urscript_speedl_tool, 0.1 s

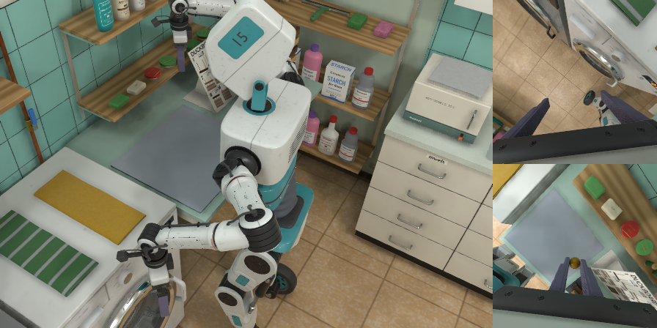R -197 1104 1628, 0 100 1, -15 0 99, 26. L -190 1307 773, 0 100 -1, -30 1 95, 128. Base. Camera 2254, 3 71 71, 100 -5 0

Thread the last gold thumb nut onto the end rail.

speedl(in_tool([0.000, 0.000, 0.000, 0.00, 0.00, 0.00]), a=5) # right
rq_move(255) # right
speedl(in_tool([0.000, 0.000, 0.000, 0.00, 0.00, 0.00]), a=5) # left
rq_move(0) # left
set_base([0.005, 0.000, -0.10])
